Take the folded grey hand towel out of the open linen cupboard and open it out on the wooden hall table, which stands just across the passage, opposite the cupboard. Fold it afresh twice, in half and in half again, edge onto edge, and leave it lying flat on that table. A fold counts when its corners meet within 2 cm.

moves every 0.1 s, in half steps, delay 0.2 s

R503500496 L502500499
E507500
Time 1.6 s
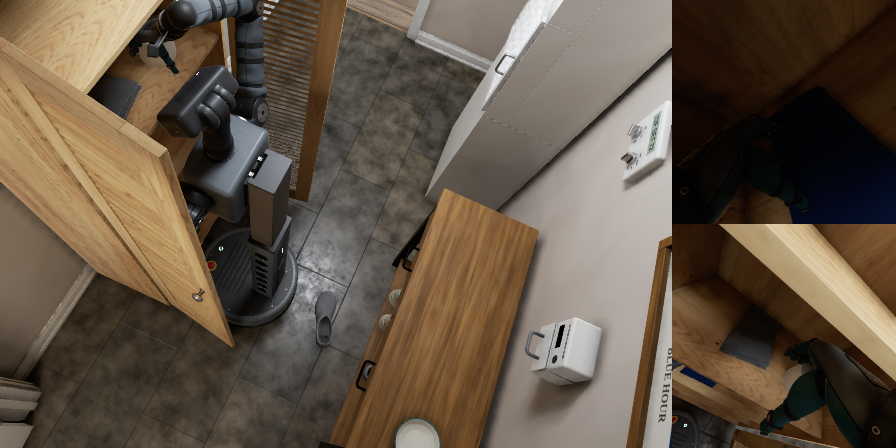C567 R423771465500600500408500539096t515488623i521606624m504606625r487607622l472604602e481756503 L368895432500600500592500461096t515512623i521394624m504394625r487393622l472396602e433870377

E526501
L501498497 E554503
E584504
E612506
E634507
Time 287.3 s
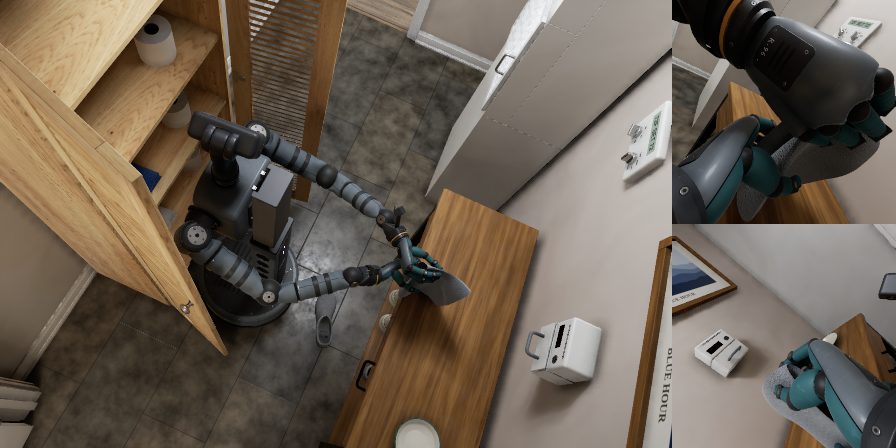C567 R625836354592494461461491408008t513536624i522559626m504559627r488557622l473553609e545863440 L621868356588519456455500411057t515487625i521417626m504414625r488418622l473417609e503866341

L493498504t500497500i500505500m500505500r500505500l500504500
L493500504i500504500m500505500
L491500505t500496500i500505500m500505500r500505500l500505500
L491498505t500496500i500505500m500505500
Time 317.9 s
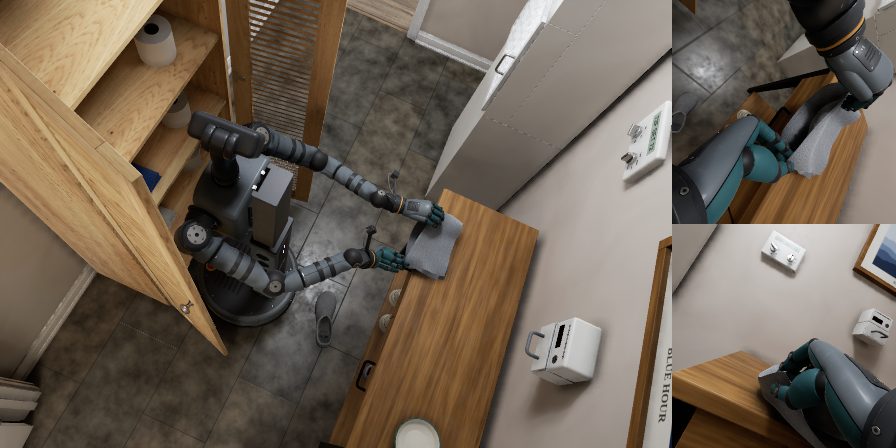C567 R646887421577563489560423479007t519534625i521557625m504556625r488554621l472553609e538880463 L616890379596514477498420440003t513465626i520447626m504448626r487453622l472451609e507865348

L497500497497502499500
hold
R499506504
L496500495
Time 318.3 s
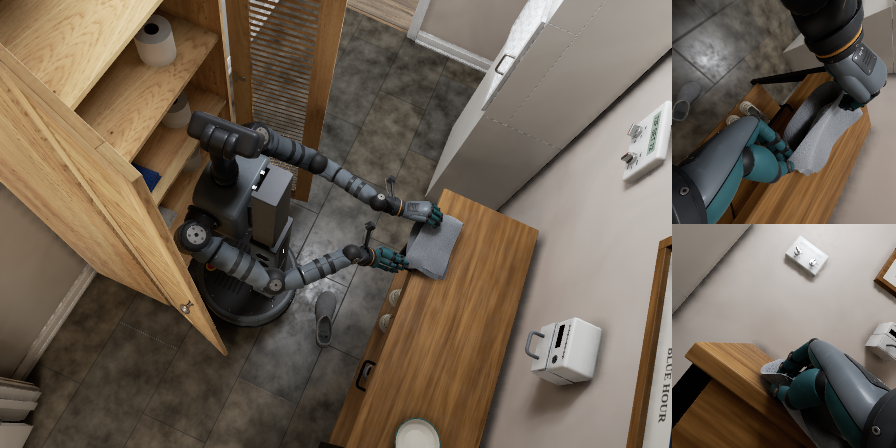C567 R646891421575565486564424489008t519534625i521557625m504556625r488554621l472553609e538881461 L616890379596512476497417445003t513465626i520447626m504448626r487453622l472451609e507865349

L489502499501502502500
L482504504501502504500
L480506509501504504500
L478508511
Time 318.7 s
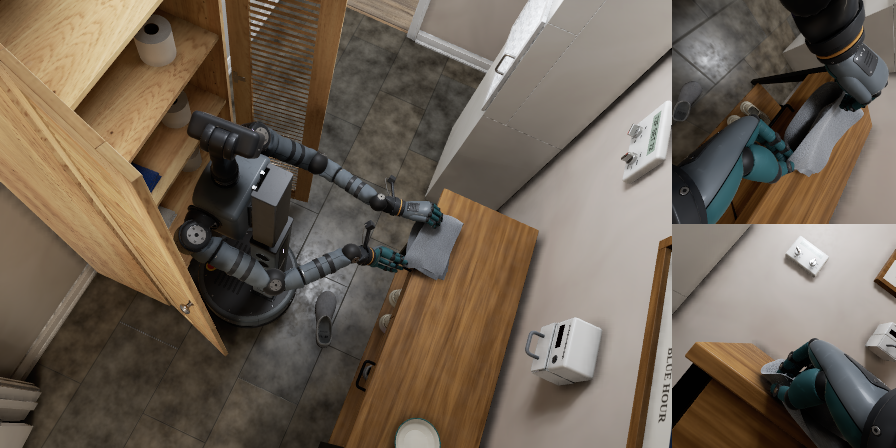C567 R646891421575565486564424489008t519534625i521557625m504556625r488554621l472553609e538881461 L614890380596514475498417445003t513465626i520447626m504448626r487453622l472451609e507865348

L477506512500504500500
L477506512502506499500
L483504507
L492500501500502500500
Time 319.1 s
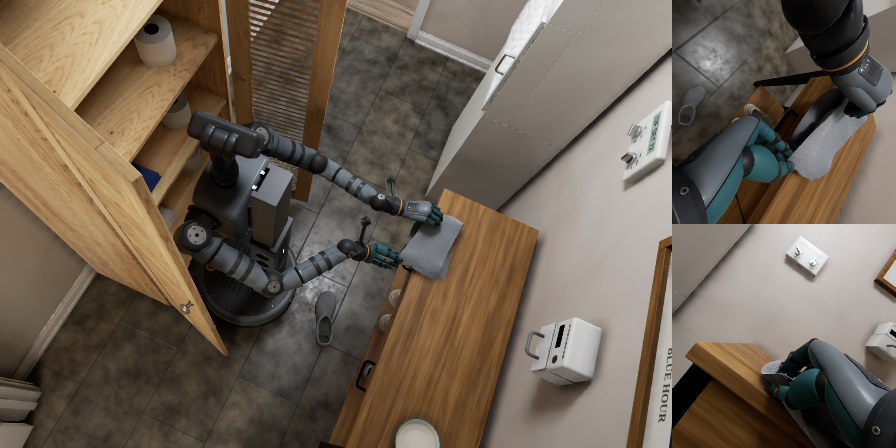C567 R647891421575565486564424489008t519534625i521557625m504556625r488554621l472553609e538881461 L610892383595514472496417444002t514465626i520447626m504448626r487453622l472451609e506868348

Li500513495
L495500497
hold
hold
L499504496499500498500
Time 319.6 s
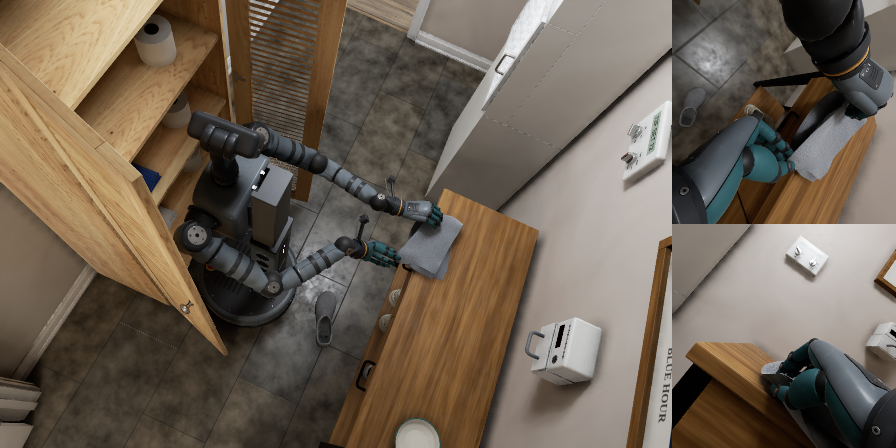C567 R647891421575565486564424489008t519534625i521557625m504556625r488554621l472553609e538881461 L610892384595514472496417445002t515465626i522447627m504448626r487453622l472451609e506868348

L502508493497500497500
L505506490
L510504486
L512502486
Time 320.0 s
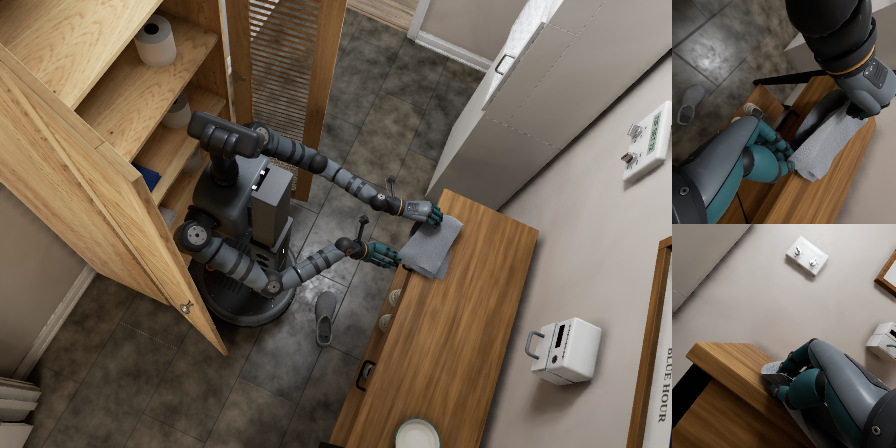C567 R646891421575565486564424489008t519534625i521557625m504556625r488554621l472553609e538881461 L611893382595512471495416446002t515465626i522447626m504448626r487453622l472451609e506868348

L512500484
L510498484
L510500486
L505500490
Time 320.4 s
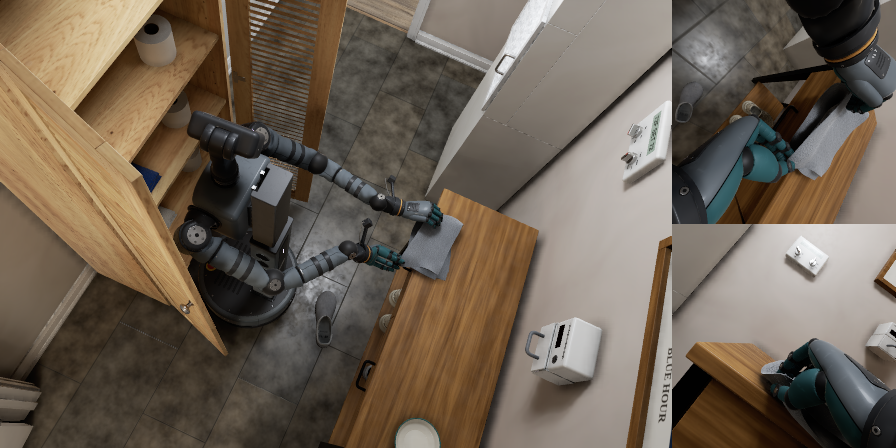C567 R646891421575565486564424489008t519534625i521557625m504556625r488555621l472553609e538881461 L614893380595512472495416446002t515465626i522447626m504448626r487453622l472451609e507867349

L500500494
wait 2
R499506503i499491497
Rt497512495i499496498m500499499r500503500l499504500
Rt496500498i500505500m500507500r500509501l499508500
Rt496492499i500511500m500512500r500512500l500516500
